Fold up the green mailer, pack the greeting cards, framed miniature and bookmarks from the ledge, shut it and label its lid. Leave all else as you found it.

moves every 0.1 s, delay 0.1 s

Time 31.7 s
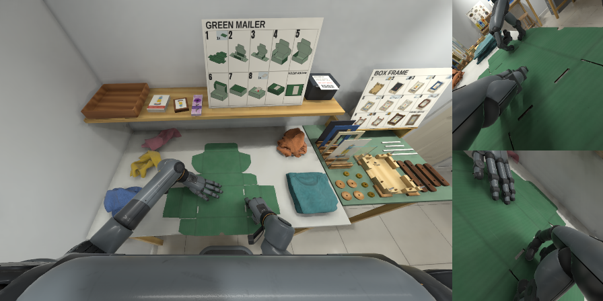C553 R527673296498600509472491596023t519517610i526570609m506544575r487540567e591604204 L466682323503600501401503516030t558397574i533357595m506345598r478355596e412615250 E500553

R469480476516495499500t499512495i499492496e476489462 L494508494499496504500m500510511
R465487472518493499500t499502499i500502501m500500501r500500501e471486460 L493508494i500501500r500501501
R464491470517493500500e483487473 Li500500499r500501502
R465494469517493500500e503492492 L496507497500500505500i500501501
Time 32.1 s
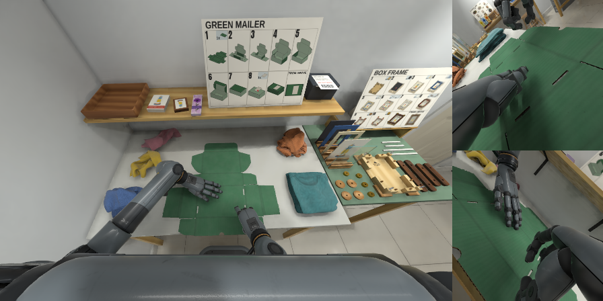C553 R513666286498595532464470588015t518524607i526568609m506544574r487540566e581599190 L465682322504600500401504512030t558397574i533356595m506344597r478355596e412615248 E500553

R465494468517492500500e516499509 Li500501502m500512513r500502503
R469503471516492501500e517507520 Lm500513514r500501501
R474516476514493501500 Li500503503m500513515r500501501
R484517485509496501500 Li500502502m500514515
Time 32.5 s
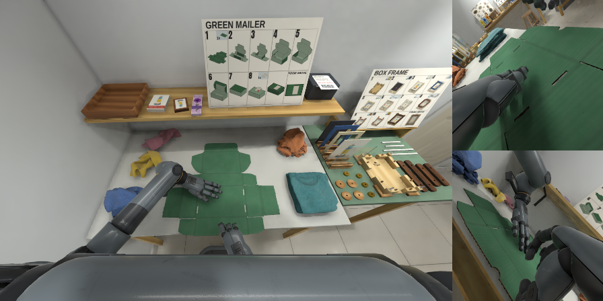C553 R499668273494585552455451574017t518523608i526569609m506544575r487540567e586601195 L465682321504600501401504512030t558397574i533356595m506344597r478354596e411615247 E500553

R493507495 Li500502503m500515516r500502502
Li500503503m500517517
R500500501 Lr500502503
L497507499i500501501m500517517r500502503
